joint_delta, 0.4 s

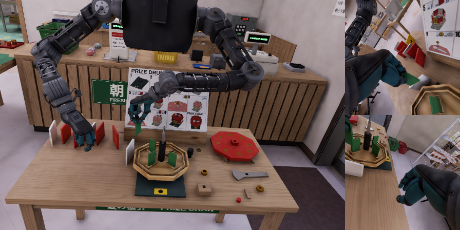R joints 13 52 -31 104 68 -54 -29, 478 -248 972, -1 0 -100, 60 80 0, 21, tips 15 29 124, 23 64 125, 6 65 125, -10 40 66. L joints 52 32 -86 114 68 -50 -40, 329 -62 1007, 18 -11 -98, 38 92 -3, 1, tips 15 -38 124, 23 -53 126, 6 -55 125, -10 -43 56. Torso joints 528. Base. Camera 1208 -11 1516, -88 9 -47, 5 99 10

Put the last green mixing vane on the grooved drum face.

R501499499499499500500501t500500500i500500500m500500500r500500500 L491649499529680507234499t502485495i499508497m500507497r500500500
